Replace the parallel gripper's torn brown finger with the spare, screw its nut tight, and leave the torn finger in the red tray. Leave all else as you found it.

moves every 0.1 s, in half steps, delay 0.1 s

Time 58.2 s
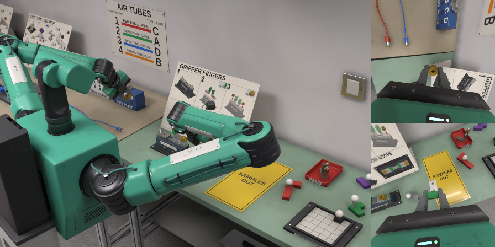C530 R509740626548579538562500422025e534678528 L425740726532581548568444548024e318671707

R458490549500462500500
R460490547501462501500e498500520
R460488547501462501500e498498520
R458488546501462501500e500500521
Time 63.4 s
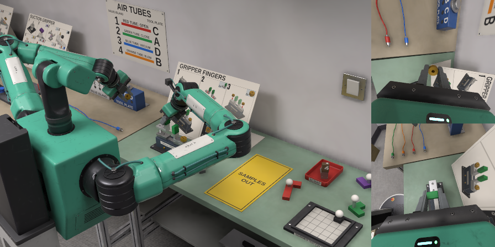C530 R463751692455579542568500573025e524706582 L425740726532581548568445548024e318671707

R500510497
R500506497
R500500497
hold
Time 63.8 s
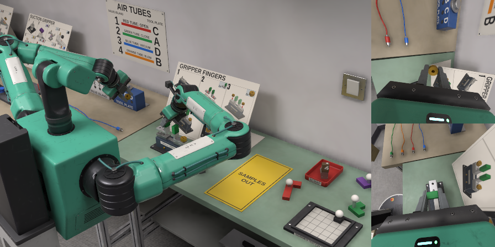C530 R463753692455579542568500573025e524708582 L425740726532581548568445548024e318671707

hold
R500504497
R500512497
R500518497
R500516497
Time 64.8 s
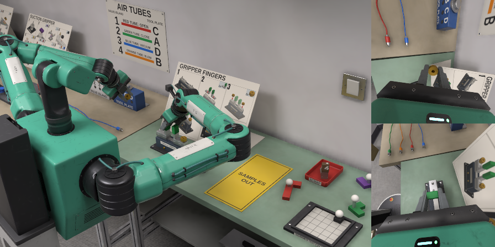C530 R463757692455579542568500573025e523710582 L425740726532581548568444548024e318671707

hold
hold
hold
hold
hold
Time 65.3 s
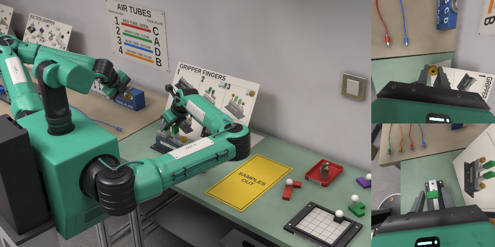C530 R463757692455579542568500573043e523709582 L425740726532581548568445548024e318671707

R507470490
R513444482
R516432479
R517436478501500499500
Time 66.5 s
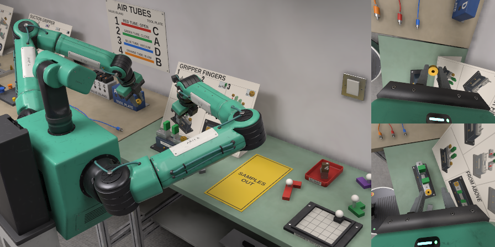C530 R484739674488585551577475559043e530687563 L438742715518593532564465568024e339657707

R554492452502518472500 L554506447471484511500
R556492451502518472500 L556506445471484511500e588500505
R557492449503518470500 L556506445471482511500e584508506
R553492454503516473500 L552512450471484511500
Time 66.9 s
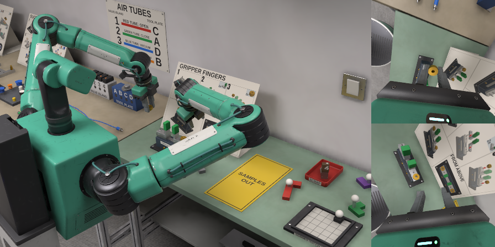C530 R498738663517583553576455547043e531677552 L451744703504599510556489582024e363654708

R531494472502510483500 L537532463479490508500
R509496490 L520554481489494503500
R499498499 L507554493
L500540497e517522511
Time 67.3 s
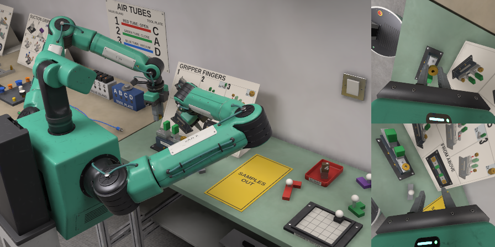C530 R503737660525581553574449543043e531676549 L457753698500600499551501586024e372657709

L497520497
hold
hold
hold
hold
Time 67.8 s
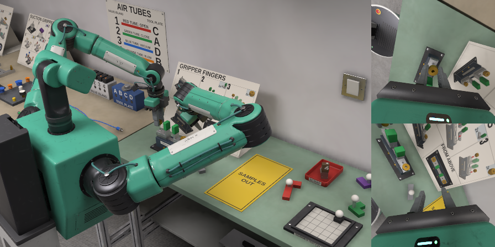C530 R503737660525581552574449543043e531676549 L457757698500600500551500586024e374659710

hold
R499500499
hold
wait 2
L500514500
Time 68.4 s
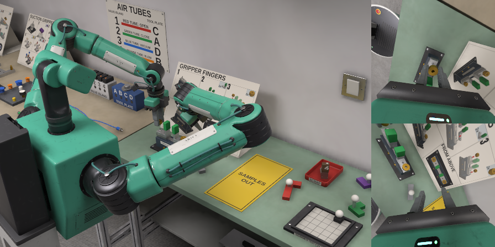C530 R503737660525581552574449543043e531676549 L457757698500600500551500586024e374659710

L501528499
L500528497
L499518499
L499512499
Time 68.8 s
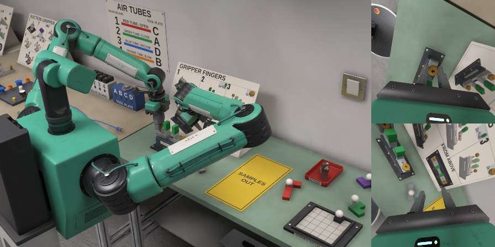C530 R503737660525581552574449543043e531676549 L457762698500600499551500586024e376661710

L499512499
hold
hold
hold
L499502499500544500500e500518508
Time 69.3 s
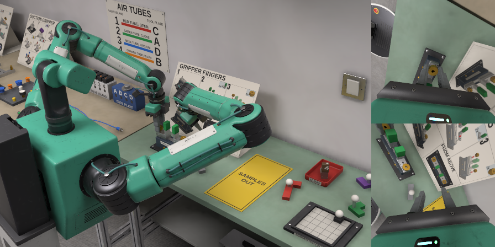C530 R502737660525581552574449543043e531676549 L457764698500600499551500586024e377661711

L499502499500590500500
L499502499501608499500e494532516
L499502499501612499500
L499502499500612500500e496532516
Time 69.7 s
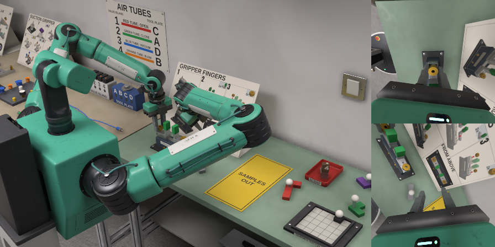C530 R503737660525581552574449543043e531676549 L457764698500600499587500549024e375665713

L500502497500610500500
L500502497500610500500e496528513
L500502497500612500500
L499502499500612500500
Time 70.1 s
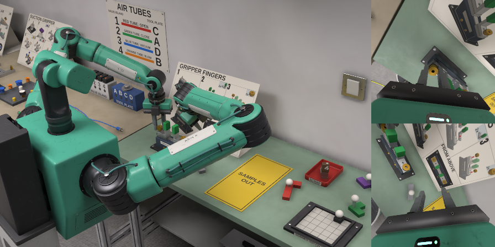C530 R502737660525581552574449543043e531676549 L457764698500600499595500470024e374670716

L499502499500610500500e499524510
L499502499500610500500
L499502499500610500500e506500500
L499502499500610500500
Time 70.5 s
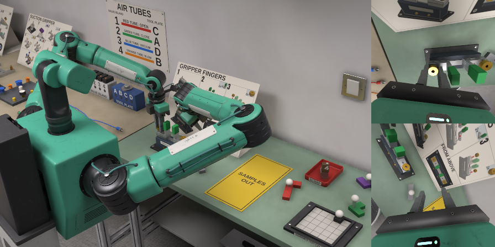C530 R503737660525581552574449543043e531676549 L457764698500600499543499410024e372674717

L499502499500612500500
L499502499500612500500e506504500
L499502499500610500500
L499502499500610500500
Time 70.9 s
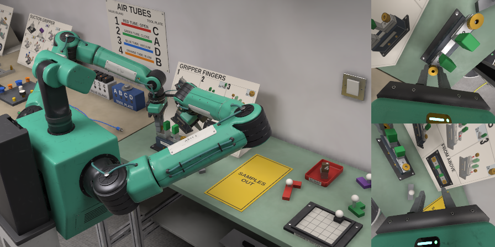C530 R502737660525581552574449543043e531676549 L457764698500600499463499407024e373674717

L499502499500610500500
L499500499500610500500e506500500
L499500499500610500500e507492495
L499500499500610500500
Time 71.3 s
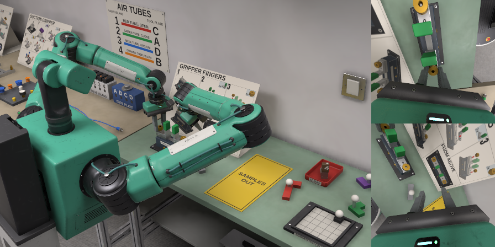C530 R503737660525581552574449543043e531676549 L457764698500600499407500464024e373674717

L499498499500610500500
L499498499500610500500e506500500
L499498499500610500500
L499496499500610500500
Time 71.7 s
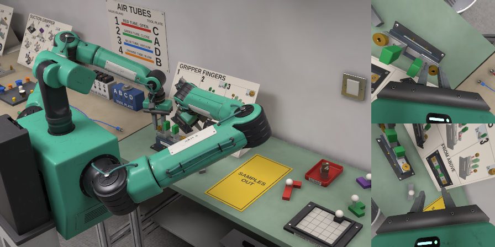C530 R503737660525581552574449543043e531676549 L457764698500600499410500544024e373674717

L499496499500608500500
L499494499500608500500
L499494499500602500500e500516506
L499494499500564500500
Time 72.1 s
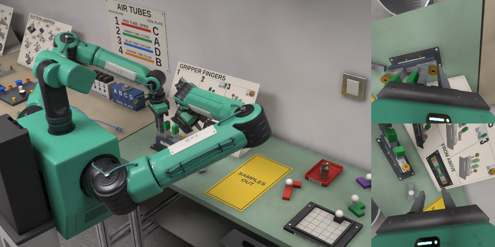C530 R503737660525581552574449543043e531676549 L457764698500600499470500595024e372675718

L499494499500524500500
hold
hold
L499494499500498500510
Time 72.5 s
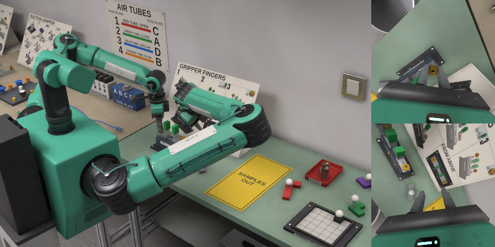C530 R503737660525581552574449543043e531676549 L457764698500600500499501600024e371677718

L499494499500498500506
hold
L500498497500500500500
L500500497500494500500
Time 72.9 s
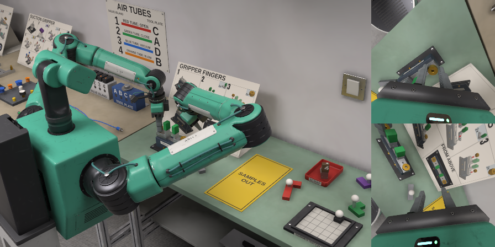C530 R502737660525581552574449543043e531676549 L457763698500600500498500600030e371677718

L500500497500454500500
L500498497500412500500e507492495
L499498499500394500500
L499498499500390500500e508486494
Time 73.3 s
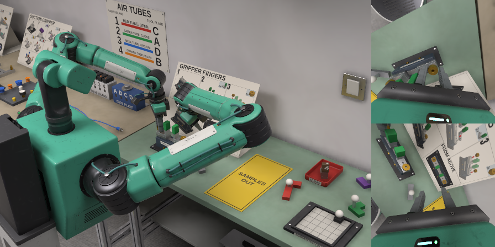C530 R503737660525581552574449543043e531676549 L457763698500600499466501594030e372675718

L499498499501388499500
L497500497500390500500e510484492
L500498497500390500500
L500496497500390500500e514484491
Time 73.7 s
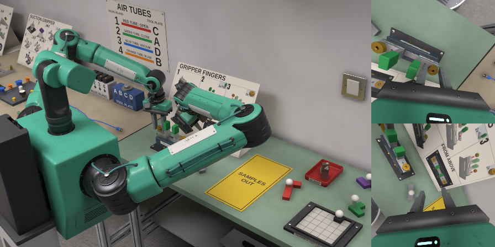C530 R503737660525581552574449543043e531676549 L457764698500600500408500539030e373671716

L499498499500390500500
L499498499500388500500e511484491
L499498499500388500500
L499498499501390499500
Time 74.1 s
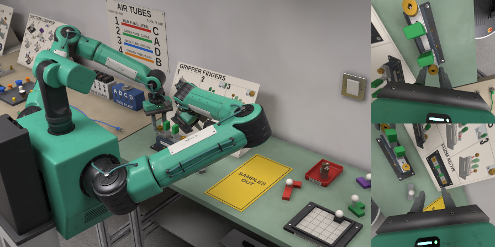C530 R503737660525581552574449543043e531676549 L457764698500600499414499449030e375666713

L500498497501390499500e513478485
L500498497500390500500e506502500
L499498499500390500500e503506503
L499500499500390500500e507496498
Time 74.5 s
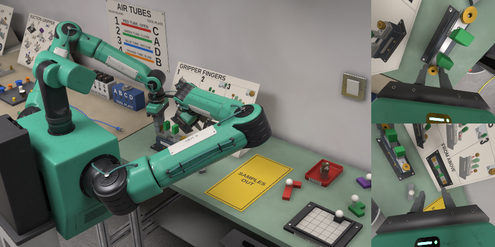C530 R503737660525581552574449543043e531676549 L457764698500600500470499405030e376663712

L499498499500390500500e506502500
L500498497501388499500e506498497
L499500499501388499500e503506503
L500498497500390500500e504502501
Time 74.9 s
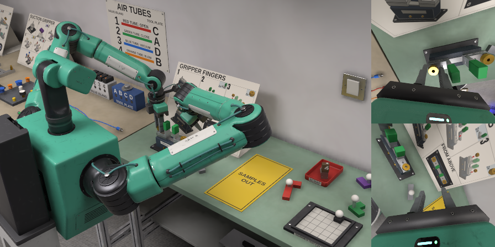C530 R503737660525581552574449543043e531676549 L457764698500600499550500413030e376662711

L499498499500390500500e504506501
L500498497500390500500e504504501
L499498499500390500500e506500500
L499498499500390500500e504504501
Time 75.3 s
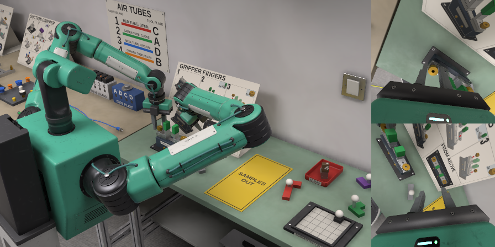C530 R503737660525581552574449543043e531676549 L457764698500600499598500478030e376663711

L500498497501390499500e507500498
L499500499501388499500e503506503
L499498499500388500500e506502500
L499500499499398499500
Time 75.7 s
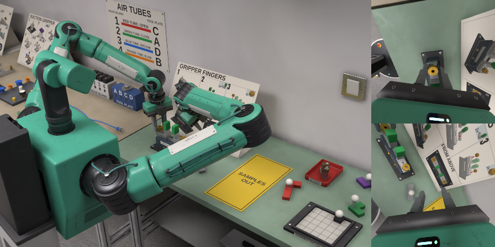C530 R503737660525581552574449543043e531676549 L457764698500600500582500557030e376663711

L500496497500436500500
L498496496500476500500
hold
L497500500500500500470
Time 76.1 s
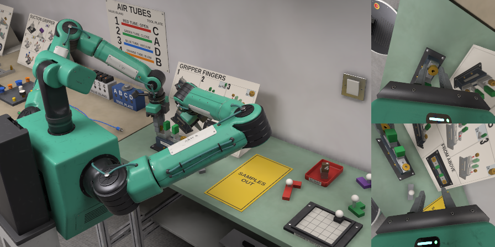C530 R503737660525581552574449543043e531676549 L457764698500600500545500589030e377660710

hold
hold
hold
hold
hold
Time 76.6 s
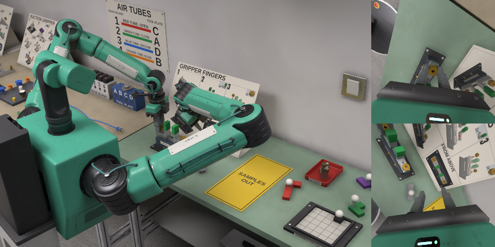C530 R503737660525581552574449543043e531676549 L457764698500600500545500589023e377660710

hold
L499498499500548500500e498520511
L499500499500594500500
L499498499500610500500e494534519
L500498497501610501500
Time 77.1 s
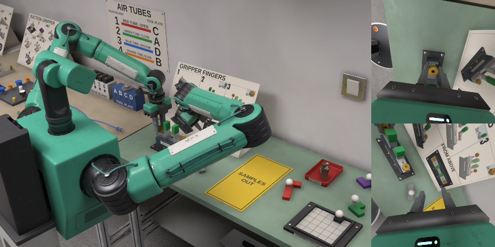C530 R503737660525581552574449543043e531676549 L457764698501600499579500562023e376663711

L500500497501610501500e496530516
L500500497500610500500
L499500499500610500500
L497500497500612500500e499526510
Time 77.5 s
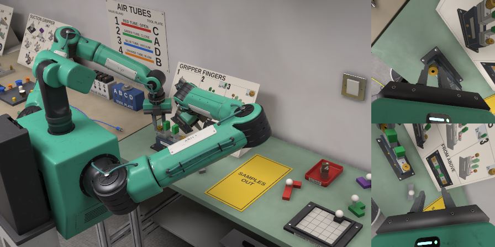C530 R502737660525581552574449543043e531676549 L457764698500600500599500484023e374669715

L497500497500610500500
L497500497500610500500e499526510
L497500497501612501500
L497500497500610500500
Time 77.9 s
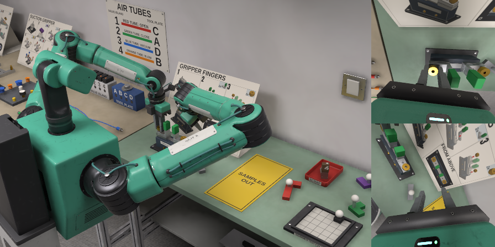C530 R503737660525581552574449543043e531676549 L457764698500600499555499416023e373673717

L497500497500610500500e507498498
L497500497501610501500
L497500497501612501500
L497500497500612500500e507500498
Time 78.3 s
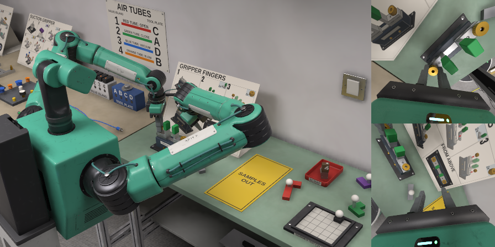C530 R503737660525581552574449543043e531676549 L457764698500600500476500403023e373674717

L497500497500610500500
L497500497501610501500
L499500499501610501500
L499500499500610500500e508496497
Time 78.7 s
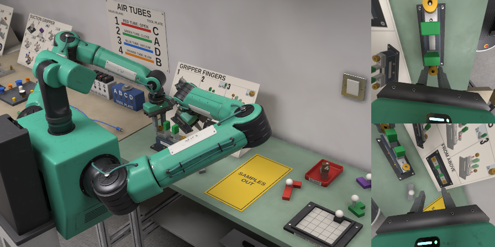C530 R503737660525581552574449543043e531676549 L457764698500600500412500453023e373674717

L499500499500610500500
L499500499501612501500
L499500499500612500500e504504501
L499500499500610500500
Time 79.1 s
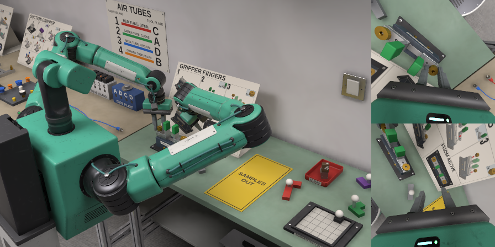C530 R503737660525581552574449543043e531676549 L457764698500600500406500533023e372674717

L499500499501610501500
L499500499501610501500
L499500499500612500500
L499500499500604500510
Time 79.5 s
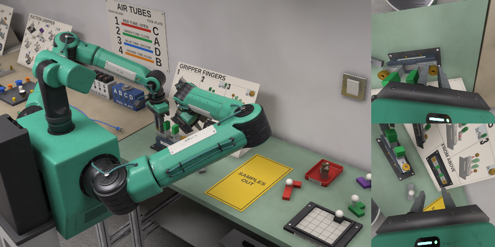C530 R503737660525581552574449543043e531676549 L457764698500600499460501592023e372675718

L499500499501564501507
L500498497501524501500
hold
L500496497501492499500
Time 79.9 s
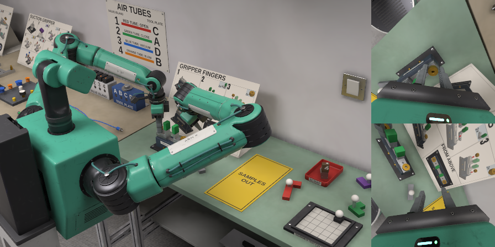C530 R503737660525581552574449543043e531676549 L457764698500600500499500600030e372676718

L499498499501452499500e503502500
L499498499500412500500
L499498499499394499500
L500498497499390499500e508486494
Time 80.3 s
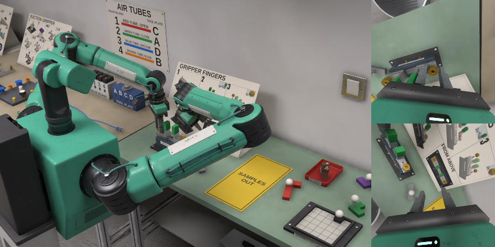C530 R502737660525581552574449543043e531676549 L457764698500600500457500590030e372675718

L499498499500388500500
L499498499500388500500e510486492
L500498497500390500500
L500498497500390500500
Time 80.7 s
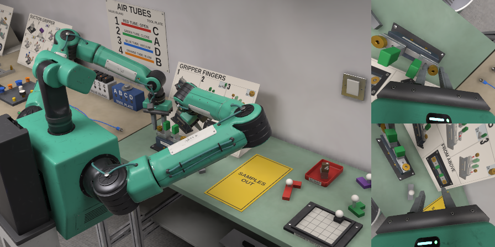C530 R503737660525581552574449543043e531676549 L457764698500600499404500529030e373671716

L499496499501390499500e511482491
L499496499501390499500
L499498499500390500500
L499498499500390500500e515480487
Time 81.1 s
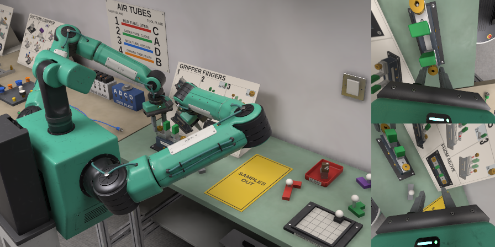C530 R502737660525581552574449543043e531676549 L457764698500600500414500449030e375667714

L500498497500388500500
L500498497500388500500e507500498
L499498499501390499500e501504501
L497500500501390499500e500506503
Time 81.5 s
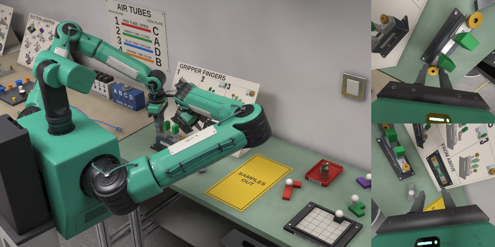C530 R503737660525581552574449543043e531676549 L457764698500600499480499402030e377663711

L499498499500390500500e504504501
L500498497499390499500e506500500
L500498497501390499500e503504503
L500498497500390500500
